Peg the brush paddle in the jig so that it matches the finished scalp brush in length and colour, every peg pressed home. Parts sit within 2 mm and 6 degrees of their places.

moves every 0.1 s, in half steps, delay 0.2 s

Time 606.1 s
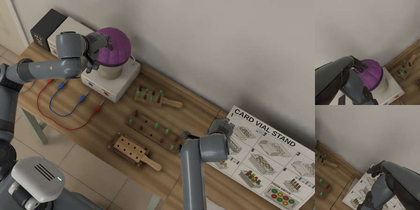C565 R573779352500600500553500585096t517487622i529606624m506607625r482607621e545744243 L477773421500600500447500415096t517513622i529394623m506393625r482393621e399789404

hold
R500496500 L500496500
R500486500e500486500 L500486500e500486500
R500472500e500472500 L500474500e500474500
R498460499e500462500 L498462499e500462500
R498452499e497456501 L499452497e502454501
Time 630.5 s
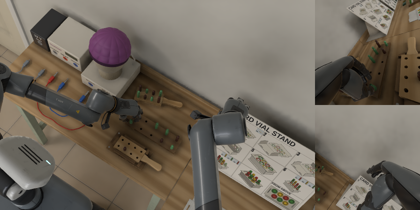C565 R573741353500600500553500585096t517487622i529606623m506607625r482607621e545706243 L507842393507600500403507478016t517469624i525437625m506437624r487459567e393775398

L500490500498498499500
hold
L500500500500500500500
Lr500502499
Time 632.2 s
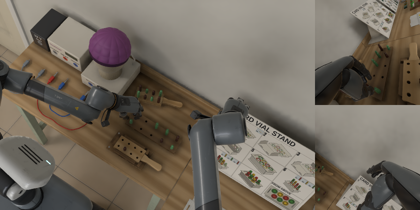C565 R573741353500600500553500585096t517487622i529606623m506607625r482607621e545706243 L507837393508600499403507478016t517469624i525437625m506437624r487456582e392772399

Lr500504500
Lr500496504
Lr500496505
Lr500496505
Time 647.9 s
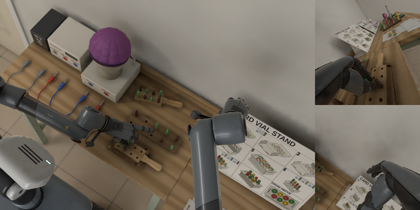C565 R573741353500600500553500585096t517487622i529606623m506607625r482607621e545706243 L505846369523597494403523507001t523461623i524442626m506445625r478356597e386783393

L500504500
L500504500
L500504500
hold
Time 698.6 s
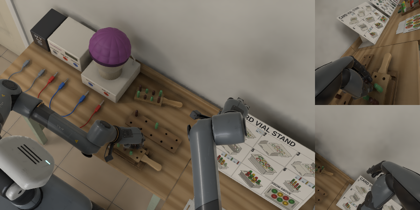C565 R573741352500600500553500585096t517487622i529606623m506607625r482607621e545706243 L512847365511599498404511473002t517462623i524444625m506445624r486458556e399791390

L500516500
L498518499
L498518499
L500518500
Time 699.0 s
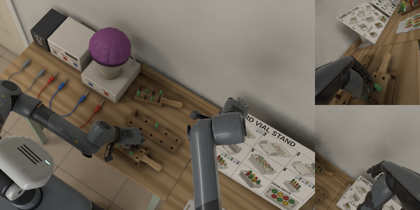C565 R573741352500600500553500585096t517487622i529606623m506607625r482607621e545706243 L512847365512599499404511473002t517462623i524444625m506445624r486458556e398792390

L498520499
L498522499
L500500500499500502500
hold
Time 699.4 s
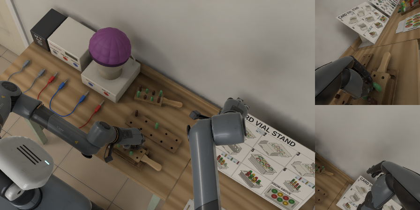C565 R573741352501600500553500585096t517487622i529606623m506607625r482607621e545706243 L512848365512599499404511473002t517462623i524444624m506445624r486458556e398792389

hold
L500502500
hold
hold
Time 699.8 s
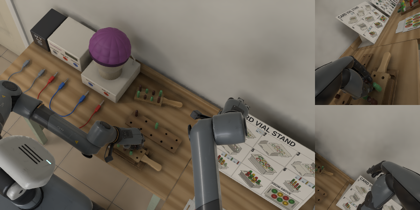C565 R573742353500600500553500585096t517487622i529606623m506607625r482607621e545706243 L512848365511599499404511473002t517462623i524444625m506445624r486458556e398792389

Lt501488496i499507498m500506497
L500498500t500499500i500500501m500501500
L500488500t500501500i500499500m500499500
L500478500t500501500i500499500m500498500
L502464501t500501499i500498499m500498499
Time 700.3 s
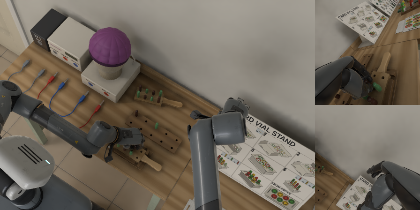C565 R573741352500600500553500585096t517487622i529606623m506607625r482607621e545706243 L512848365512599499404511473003t517463623i524443625m506444624r486458556e398792389

L501454503t500502499i500498499m500497499
L500448509i500497500m500497500r500500501
L501446519501500503500t500502501m500497501r500501505
L502460547e498458524
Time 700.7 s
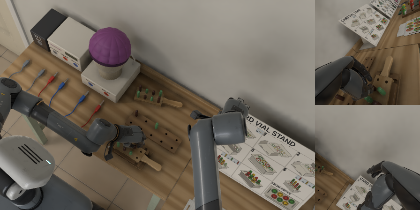C565 R573741352500600500553500585096t517487622i529606623m506607625r482607621e545706243 L512841365512599498404511473008t517465622i525441625m506442624r486458556e398789391

L503478574501500503500t500501501i500499500r500501505
L502490588501500503500m500499500r500501505
L502496588501500503500r500501505
L503500582501500503500
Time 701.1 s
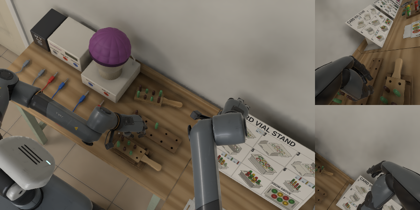C565 R573741352500600500553500585096t517487622i529606623m506607625r482607621e545706243 L512833375510599499404509473012t517468623i525438625m506439625r487459561e397781396

L504500573501500503500
L504504559
L502508547
L501514535502500501500
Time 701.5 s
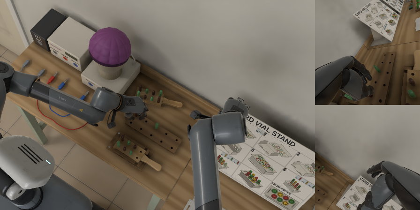C565 R573741353500600500553500585096t517487622i529606623m506607625r482607621e545706243 L512832393508600499404507473013t516468623i525438625m506438624r487460566e396775399

L500518525e505494503
L500520513
L500516504
L500510500
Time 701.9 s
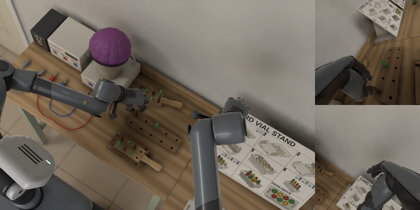C565 R573741353500600500553500585096t517487622i529606623m506607625r482607621e545706243 L512835401507600500404507473014t516468623i525438625m506438624r487460566e397773399

hold
hold
L499502497
L501506498
L501508498500498500500
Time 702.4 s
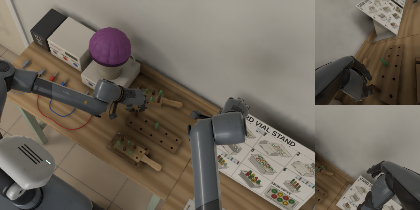C565 R573741353500600500553500585096t517487622i529606623m506607625r482607621e545706243 L512837402507600500404507473014t516468623i525438625m506438624r487460566e397774399

L501510498
L500512500
L499512502
L499512502
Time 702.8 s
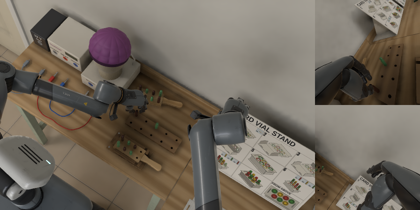C565 R573741353500600500553500585096t517487622i529606623m506607625r482607621e545706243 L513839401507600500404507472014t516468623i525438625m506438624r487460566e397775399

L500510500
L501510498
L501510498
L500510500
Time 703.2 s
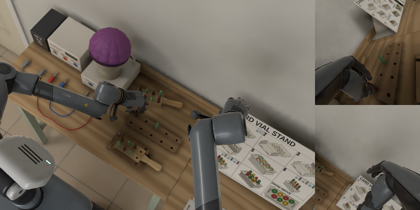C565 R573741353500600500553500585096t517487622i529606623m506607625r482607621e545706243 L513841401507600500404507472014t516468623i525438625m506438624r487460566e398777398

L500512500
L500512500
L500510500
L500510500
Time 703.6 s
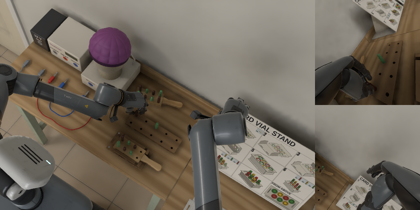C565 R573741353500600500553500585096t517487622i529606623m506607625r482607621e545706243 L513844401507600500404507472014t516468623i525438625m506438624r487460566e398778397

hold
hold
hold
Lt500495500i499506500m500505500
